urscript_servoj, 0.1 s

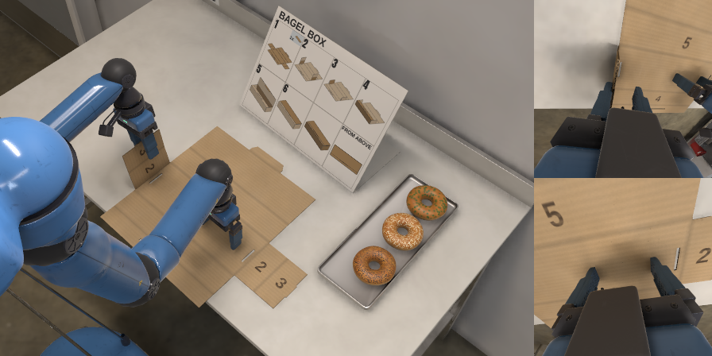R joints -18 11 72 0 -83 18, 477 -90 15, 0 0 -100, -1 -100 0, 94. L joints -2 8 94 11 -101 3, 482 161 115, -1 -19 -98, -1 -98 19, 39. Torso joints 817. Base. Camera -57 -720 1356, 44 39 -81, 67 -74 0
servoj([-0.3066, 0.1930, 1.2598, -0.0012, -1.4513, 0.3130]) # right
rq_move(0) # right
servoj([-0.0279, 0.1374, 1.6346, 0.2004, -1.7698, 0.0609]) # left
rq_move(150) # left
set_torso([0.817])
set_base([0.000, 0.000, 0.0000])

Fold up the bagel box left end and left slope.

servoj([-0.3082, 0.1952, 1.2427, -0.0016, -1.4391, 0.3168]) # right
servoj([-0.1459, 0.1482, 1.6178, 0.0995, -1.7581, 0.1580]) # left
rq_move(151) # left
set_base([0.000, 0.000, -0.0001])
